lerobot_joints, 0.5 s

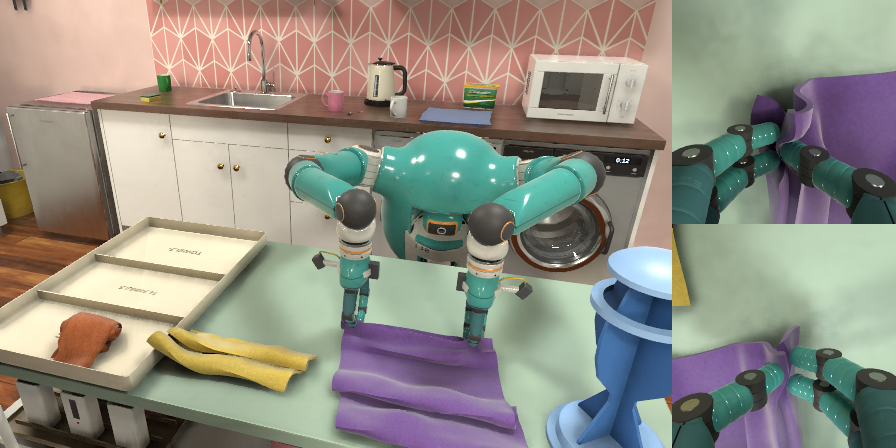R joints 130 47 -81 60 -79 96 43, 652 -129 845, -1 0 -100, -100 2 1, 2, tips 0 -8 142, 12 12 145, -12 10 145. L joints 144 42 -109 58 -57 83 38, 649 99 844, -2 0 -100, 100 -2 -2, 0, tips 0 6 142, 12 -11 145, -12 -10 145. Torso joints 279. Base. Camera 1436 46 1408, -88 -24 -41, -27 96 1
{"right_j1.pos": 130.2, "right_j2.pos": 47.3, "right_j3.pos": -80.5, "right_j4.pos": 60.4, "right_j5.pos": -79.4, "right_j6.pos": 95.6, "right_j7.pos": 43.1, "right_grip.pos": 1, "right_thumb_x.pos": 0.0, "right_thumb_y.pos": -8.2, "right_thumb_z.pos": 142.0, "right_index_x.pos": 11.5, "right_index_y.pos": 12.0, "right_index_z.pos": 145.4, "right_middle_x.pos": -11.5, "right_middle_y.pos": 9.7, "right_middle_z.pos": 145.1, "left_j1.pos": 143.7, "left_j2.pos": 42.4, "left_j3.pos": -109.1, "left_j4.pos": 58.4, "left_j5.pos": -57.2, "left_j6.pos": 83.2, "left_j7.pos": 38.2, "left_grip.pos": 0, "left_thumb_x.pos": 0.0, "left_thumb_y.pos": 6.0, "left_thumb_z.pos": 141.6, "left_index_x.pos": 11.5, "left_index_y.pos": -11.3, "left_index_z.pos": 145.3, "left_middle_x.pos": -11.5, "left_middle_y.pos": -10.1, "left_middle_z.pos": 145.1, "t1.pos": 279.3, "forward.pos": 0.0, "left.pos": 0.0, "turn_left.pos": 0.0}

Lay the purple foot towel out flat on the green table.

{"right_j1.pos": 137.6, "right_j2.pos": 52.1, "right_j3.pos": -82.0, "right_j4.pos": 69.4, "right_j5.pos": -82.0, "right_j6.pos": 92.3, "right_j7.pos": 48.5, "right_grip.pos": 0, "right_thumb_x.pos": 0.0, "right_thumb_y.pos": 9.1, "right_thumb_z.pos": 132.8, "right_index_x.pos": 11.5, "right_index_y.pos": -6.1, "right_index_z.pos": 137.4, "right_middle_x.pos": -11.5, "right_middle_y.pos": -6.3, "right_middle_z.pos": 137.5, "left_j1.pos": 151.9, "left_j2.pos": 47.9, "left_j3.pos": -109.1, "left_j4.pos": 67.4, "left_j5.pos": -62.7, "left_j6.pos": 78.8, "left_j7.pos": 43.4, "left_grip.pos": 0, "left_thumb_x.pos": 0.0, "left_thumb_y.pos": -11.0, "left_thumb_z.pos": 132.7, "left_index_x.pos": 11.5, "left_index_y.pos": 4.8, "left_index_z.pos": 137.6, "left_middle_x.pos": -11.5, "left_middle_y.pos": 5.8, "left_middle_z.pos": 137.9, "t1.pos": 275.7, "forward.pos": -0.1, "left.pos": -0.1, "turn_left.pos": 0.0}
